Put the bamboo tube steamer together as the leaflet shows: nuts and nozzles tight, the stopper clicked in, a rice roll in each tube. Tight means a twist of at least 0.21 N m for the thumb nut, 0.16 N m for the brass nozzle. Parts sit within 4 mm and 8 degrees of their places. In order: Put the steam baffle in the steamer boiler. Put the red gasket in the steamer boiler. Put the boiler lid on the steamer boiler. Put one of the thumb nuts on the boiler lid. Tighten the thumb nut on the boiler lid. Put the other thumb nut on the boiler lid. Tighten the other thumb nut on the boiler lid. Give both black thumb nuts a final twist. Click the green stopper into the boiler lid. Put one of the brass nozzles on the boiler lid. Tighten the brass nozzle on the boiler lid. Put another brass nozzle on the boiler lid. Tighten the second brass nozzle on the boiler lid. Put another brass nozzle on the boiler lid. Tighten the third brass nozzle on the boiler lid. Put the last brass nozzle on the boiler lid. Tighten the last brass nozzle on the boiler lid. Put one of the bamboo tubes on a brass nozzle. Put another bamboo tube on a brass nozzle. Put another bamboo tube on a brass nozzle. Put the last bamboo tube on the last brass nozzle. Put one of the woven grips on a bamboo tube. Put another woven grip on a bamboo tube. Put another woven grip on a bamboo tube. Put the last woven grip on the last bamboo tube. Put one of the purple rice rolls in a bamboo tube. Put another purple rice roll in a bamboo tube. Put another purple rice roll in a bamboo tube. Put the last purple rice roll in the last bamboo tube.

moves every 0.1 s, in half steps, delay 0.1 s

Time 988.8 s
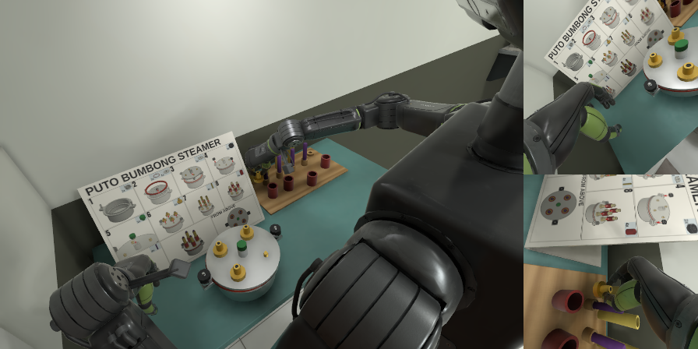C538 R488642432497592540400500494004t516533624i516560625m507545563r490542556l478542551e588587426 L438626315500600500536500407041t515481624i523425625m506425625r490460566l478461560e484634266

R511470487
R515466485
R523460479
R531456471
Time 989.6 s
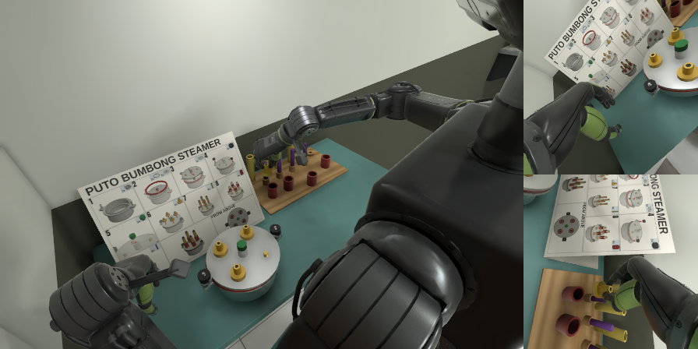C538 R496628423497592540400499493004t516533624i516560625m507545563r490542556l478542551e594581429 L438625315500600500536500407041t515481624i523425625m506425625r490460566l478461560e484634266

R516474419500478498500t502510497r500501500
R508480408500472498500
R503482402500468500500
R503482402500468500500
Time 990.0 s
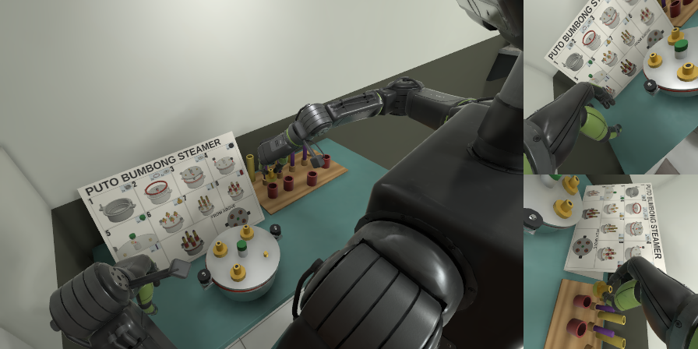C538 R499623406491592539402500479004t516533624i516560625m507545563r490543556l478542551e594579429 L438625315500600500536500407041t515481624i523425625m506425625r490460566l478461560e483634266

R505482400500468500500
R505484402500468500500
R499490402500470500500
R493496402498474500500e441500485
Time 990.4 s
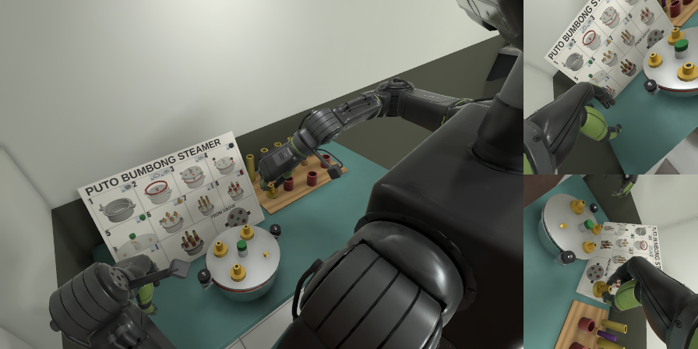C538 R499619385482591536410500456004t516533624i516560625m507545563r490543556l478542551e587579428 L438625315500600500536500407041t515481624i523425625m506425625r490460566l478461560e483634266

R491502400498474500500
R489504400500474500500
R489504400500474500500
R492504406500476500500
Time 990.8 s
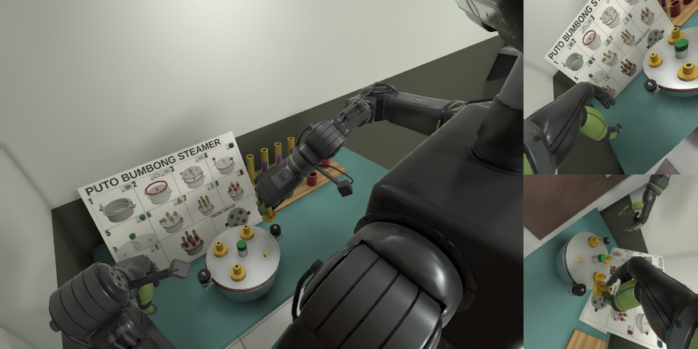C538 R497620363475591532421500439004t516533624i516560625m507545563r490543556l478542551e573580423 L438626315500600500536500407041t515481624i523425625m506425625r490460566l478461560e483634266

R495512430498482500500
R498520458498488502500
R501524480
R504524492
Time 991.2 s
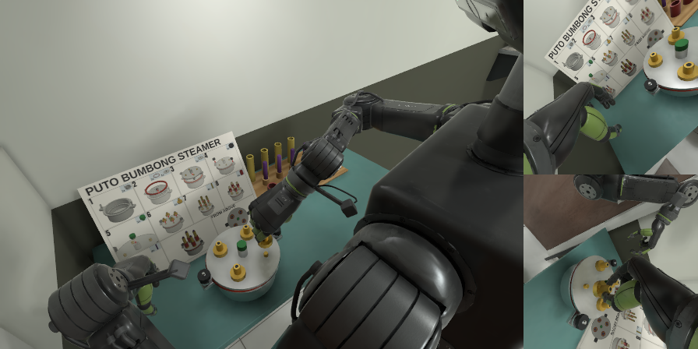C538 R494623348471592528430500429004t517533624i516560625m507545563r490543556l478542551e562583418 L438626315500600500536500407041t515481624i523425625m506425625r490460566l478461560e483634266

R504522500500500500500
R504520502
R502514502
R502508500
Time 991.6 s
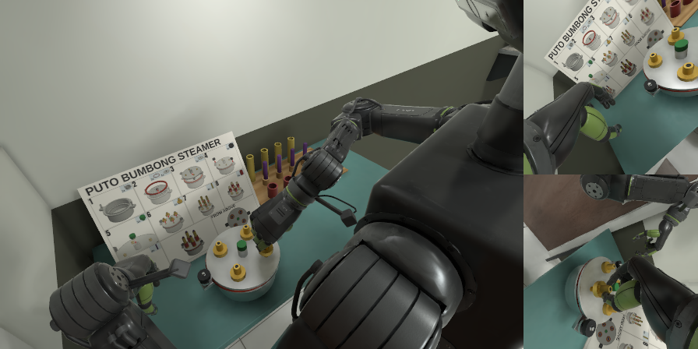C538 R495628347471592528430500428004t517533624i516560625m507545563r490543556l478542551e563587417 L438625315500600500536500407041t515481624i523425625m506425625r490460566l478461560e483634266

R504504500
hold
Rt500509497
hold
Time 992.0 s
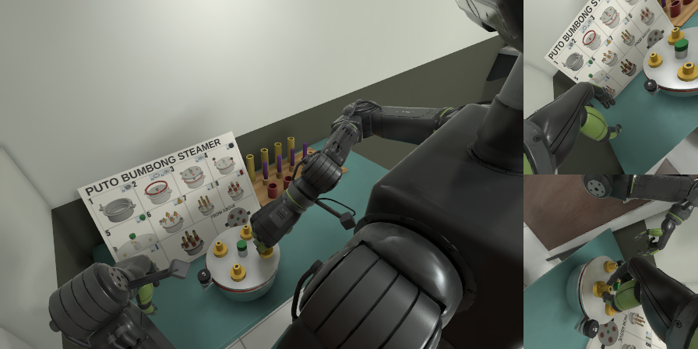C538 R495630347471592528430500428004t517533624i516560625m507545563r490543556l478542551e563588417 L438626315500600500536500407041t515481624i523425625m506425625r490460566l478461560e483634266

hold
R502498500
R502500500
hold
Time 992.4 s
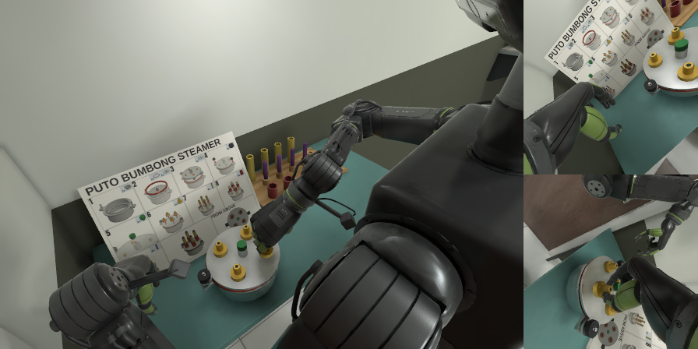C538 R494630347471592528430500428004t516533624i516560625m507545563r490543556l478542551e563588417 L438626315500600500536500407041t515481624i523425625m506425625r490460566l478461560e483634266

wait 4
R502498500
hold
hold
hold
R504498500
R504500500
hold
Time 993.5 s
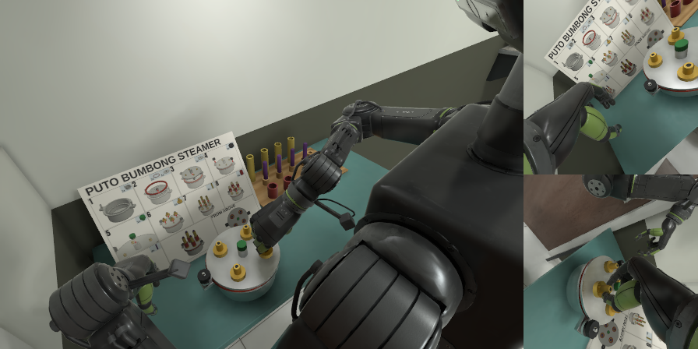C538 R494630347471592528430500428004t516533624i516560625m507545563r490543556l478542551e563588417 L438626315500600500536500407041t515481624i523425625m506425625r490460566l478461560e483634266

R502500498
R502502498
hold
R502500500
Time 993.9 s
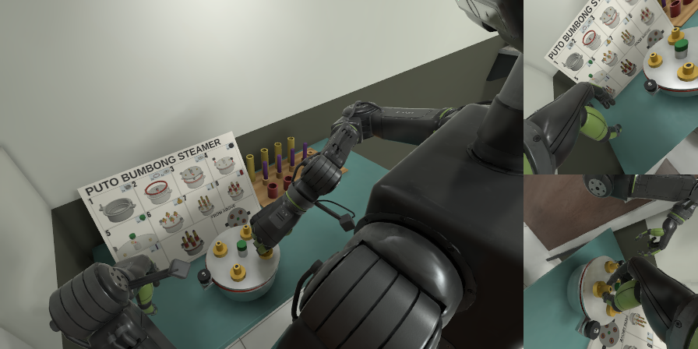C538 R494631347471592528430500428004t516533624i516560625m507545563r490543556l478542551e563589416 L438626315500600500536500407041t515481624i523425625m506425625r490460566l478461560e483634266

R502502500
hold
R504502500
hold
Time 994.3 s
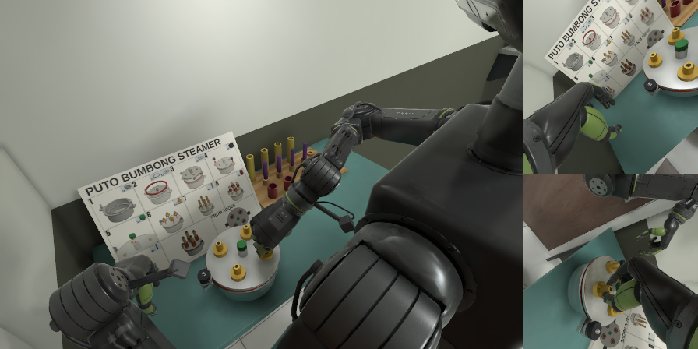C538 R494632347471592528430500428004t516533624i516560625m507545563r490543556l478542551e563589416 L438626315500600500536500407041t515481624i523425625m506425625r490460566l478461560e483634266

R502500498
R502502500
R502498500
hold
hold
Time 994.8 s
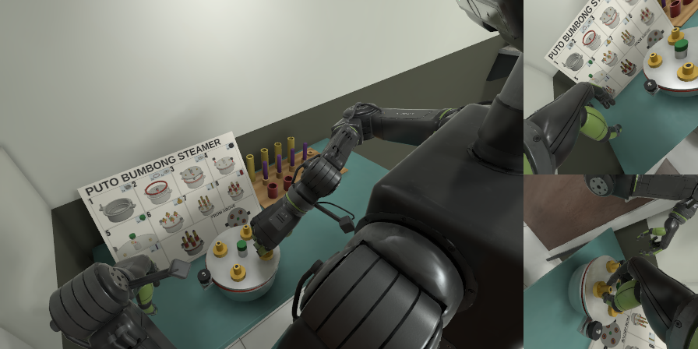C538 R494632347471592528430500428005t516533624i517560624m507545563r490543556l478542551e564589416 L438625315500600500536500407041t515481624i523425625m506425625r490460566l478461560e483634266

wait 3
Rt501509498i500492498
Rt500504499i500497499
Rt500499500i500501500
Rt500498500i501503500
Rt500497500
Ri500502500
hold
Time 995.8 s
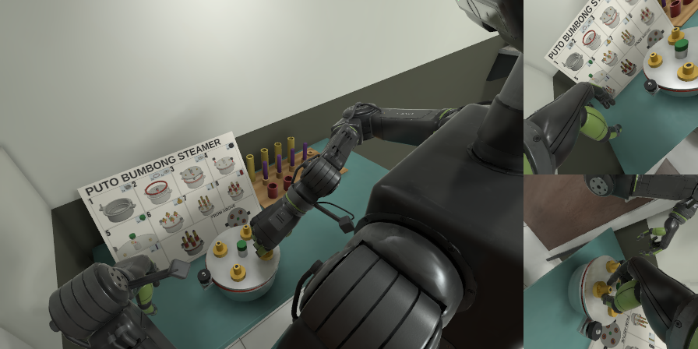C538 R494632347471592528430500428009t516529624i517563625m507545563r490543556l478542551e564589416 L438626315500600500536500407041t515481624i523425625m506425625r490460566l478461560e483634266

Rt500498500i499502500m500499505r500500503l500499501
Ri499503500m500500506r500499504l501498505
Ri499503501m500500506r500496505l500499504
Rt499498501m500498504r500498505l501498504
Rm500499504r500500504l501498503
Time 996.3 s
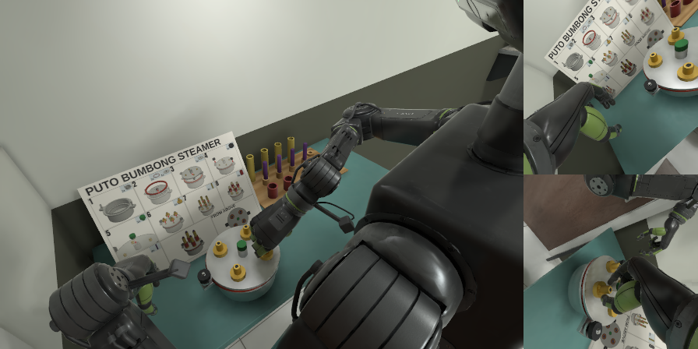C538 R494632347471592528430500428012t516528624i516566625m507544568r490541560l478540555e564589416 L438625315500600500536500407041t515481624i523425625m506425625r490460566l478461560e483634266

R502498500498498498500m500499503r500501503l501499503
R502498502496496494500r500500502
R502498502494496492500m499501502r500500502
R502498502491494488500l500500501
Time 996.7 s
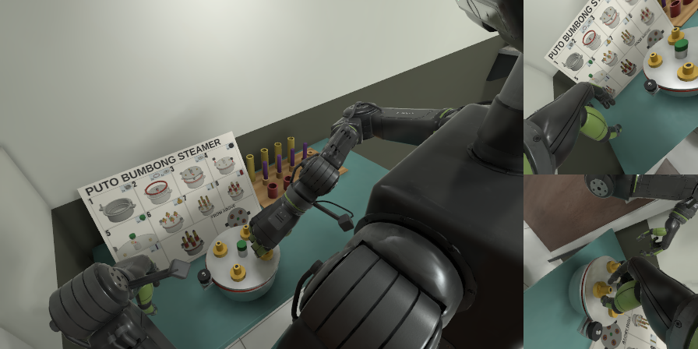C538 R494632347473593526431500427014t515526625i515567626m507543572r490541564l479539558e564589417 L438626315500600500536500407041t515481624i523425625m506425625r490460566l478461560e483634266

R502496502489492486500i500501500r500500501l500500501
R502496502487490485500
R502496502487490485500m500500501
R500496504487490485500
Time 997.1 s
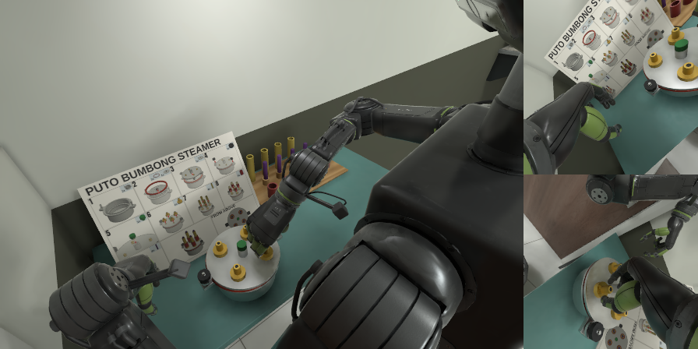C538 R495633347481597518436501424015t515526625i515568626m506544574r490541566l479539559e564586418 L438626315500600500536500407041t515481624i523425625m506425625r490460566l478461560e483634266

R500498504487490485500
R500498502487490485500
R500498502487492485500
R500498502489492486500
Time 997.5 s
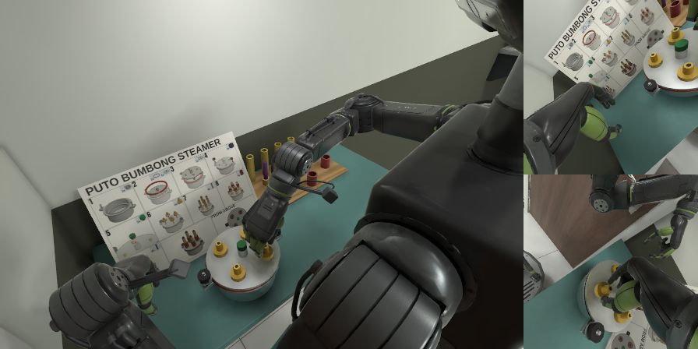C538 R494632347491599507442501419015t515526625i515568626m506543574r490541566l479539559e564584418 L438626315500600500536500407041t515481624i523425625m506425625r490460566l478461560e483634266

R502498502491492488500
R502496500494494492500
R502496500496498496500
R502498500498500498500
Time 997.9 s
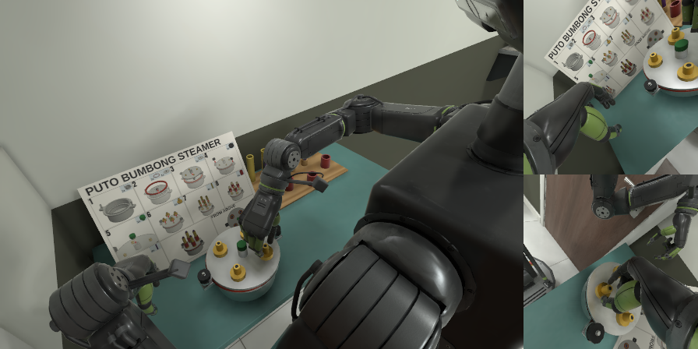C538 R494632347500600500446500416015t515526625i515568626m506543574r490541566l479539559e563585417 L438626315500600500536500407041t515481624i523425625m506425625r490460566l478461560e483634266

hold
hold
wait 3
Rt500507500i500495500
hold
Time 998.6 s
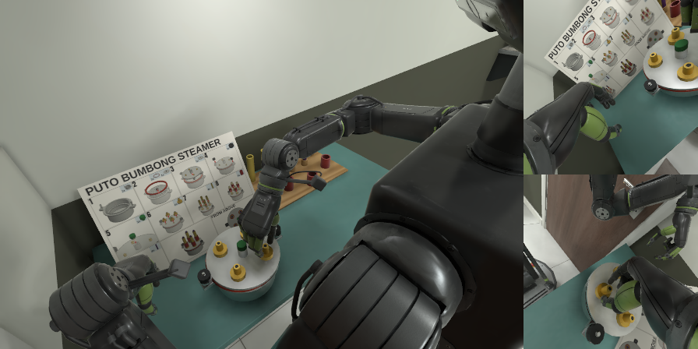C538 R494632347501600499446500416015t515526625i515568626m506543574r490541566l479539559e563585417 L438626315500600500536500407041t515481624i523425625m506425625r490460566l478461560e483634266

Rt500507500i500494500
Rt500506500i500494500
Rt500501500i500494500
Rt500504499i500496499
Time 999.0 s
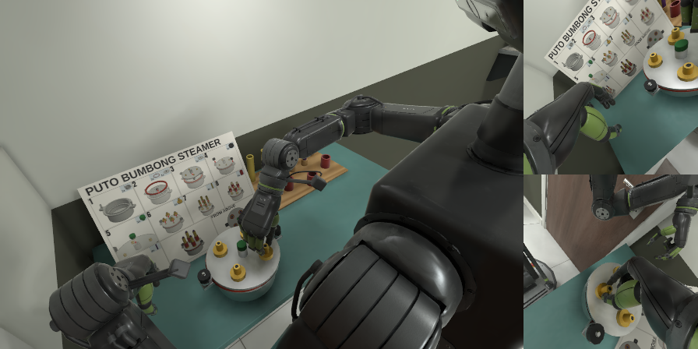C538 R494632347501600499446500416005t515533625i515562626m506543574r490541566l479539559e563585417 L438625315500600500536500407041t515481624i523425625m506425625r490460566l478461560e483634266

Rt501509497i501493497m500500498r500500499l500501499
Rt501513496i502489496m500500497r500500497l501500497
Rt501514495i502489496
Rt501513496m500500497r500500497l501501497
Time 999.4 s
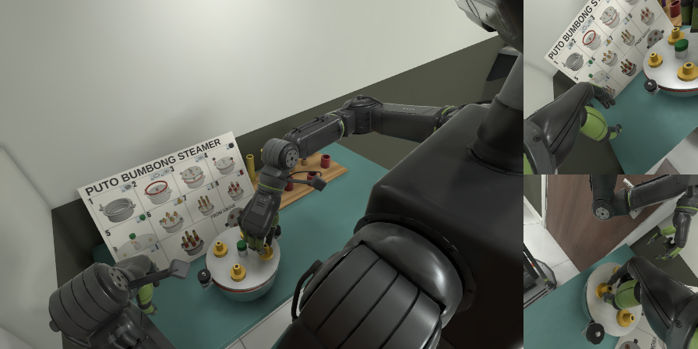C538 R494632347501600499446500416004t515534625i515561626m506544572r490541564l479539557e563585417 L438626315500600500536500407041t515481624i523425625m506425625r490460566l478461560e483634266

Rt501512496i502488496m500500497r500500497l501501498
Rm500500497l500500498
Rm500500497r500500497l500500498
hold
Rm500500497r500501497l500501498
hold
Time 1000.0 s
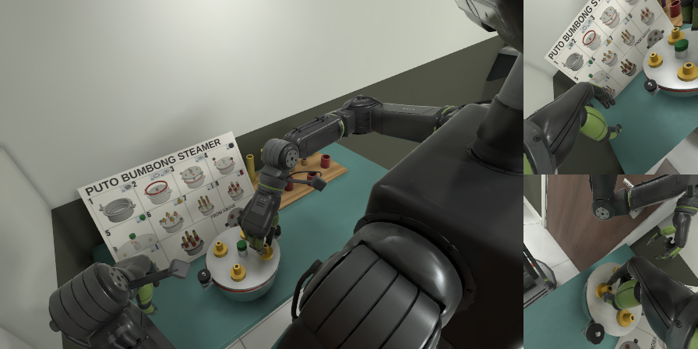C538 R494632347501600499446500416004t515534624i516561625m506544568r490541559l479540553e563585417 L438626315500600500536500407041t515481624i523425625m506425625r490460566l478461560e483634266

Rm500500497r500501498l500501498
hold
Rm500501497r500501498l500501499
hold
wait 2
